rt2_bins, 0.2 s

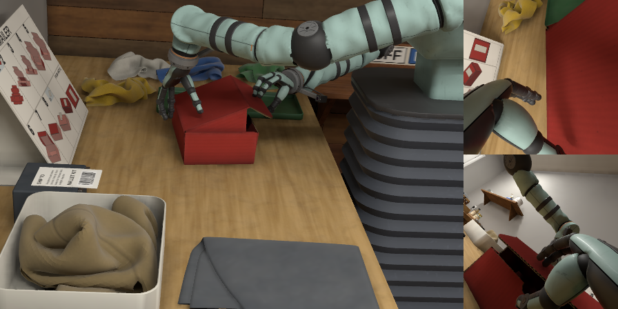R 370 -73 95, 55 61 -57, 38 43 82, 54, tips 12 6 104, 18 73 105, 4 73 106. L 556 11 94, -29 25 -92, -69 62 38, 81, tips 13 11 103, 17 -87 105, 3 -90 105. Base. Camera 569 1490 645, -8 -91 -40, -100 5 7

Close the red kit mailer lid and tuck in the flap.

0 127 127 139 129 127 130 85 128 128 128 128 128 128 128 128 128 125 128 125 139 140 123 0 128 128 128 128 128 128 128 128 128 128 128 128
